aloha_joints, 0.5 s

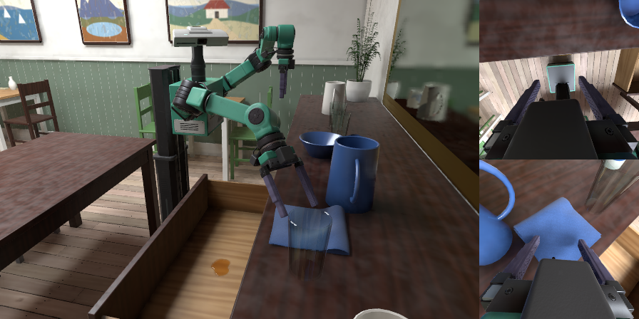R joints -42 119 20 58 97 -44 38, 533 -688 1037, 47 -47 -74, -71 -71 0, 80. L joints 123 14 -78 81 120 -112 77, 419 -4 1170, 0 0 -100, 0 -100 0, 80. Torso joints 720. Camera 549 -1329 1401, -21 90 -37, 97 23 0
[2.139, 0.241, -1.368, 1.415, 2.102, -1.953, 1.336, 1.00, -0.740, 2.072, 0.346, 1.016, 1.696, -0.770, 0.663, 1.00, 0.720]

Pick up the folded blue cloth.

[2.139, 0.241, -1.369, 1.415, 2.102, -1.953, 1.336, 1.00, -0.738, 2.047, 0.313, 1.061, 1.650, -0.725, 0.714, 1.00, 0.720]
